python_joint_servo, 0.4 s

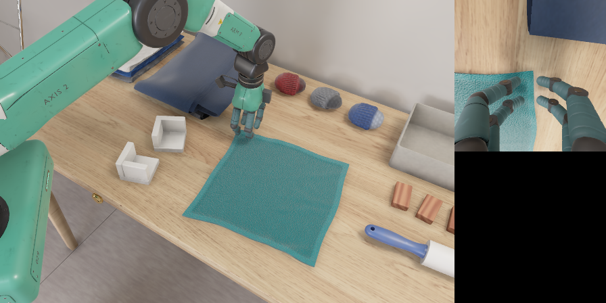R joints -32 68 62 0 49 -23, 592 331 29, 0 0 -100, 58 82 0, 24, tips 18 -22 145, 18 18 144, -18 18 144, -18 -18 144. Torso joints 830. Camera 381 -385 736, 15 67 -73, 98 -21 1
arm.servo_j([-0.557, 1.193, 1.090, 0.000, 0.862, -0.396])
arm.gripper.move(0.024)
arm.move_thumb(0.018, -0.022, 0.145)
arm.move_index(0.018, 0.018, 0.144)
arm.move_middle(-0.018, 0.018, 0.144)
arm.move_ring(-0.018, -0.018, 0.144)
torso.move(0.830)

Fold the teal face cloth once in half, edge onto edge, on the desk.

arm.servo_j([-0.559, 1.209, 1.093, -0.008, 0.836, -0.398])
arm.gripper.move(0.034)
arm.move_thumb(0.018, -0.025, 0.147)
arm.move_index(0.018, 0.025, 0.147)
arm.move_middle(-0.018, 0.025, 0.147)
arm.move_ring(-0.018, -0.025, 0.147)
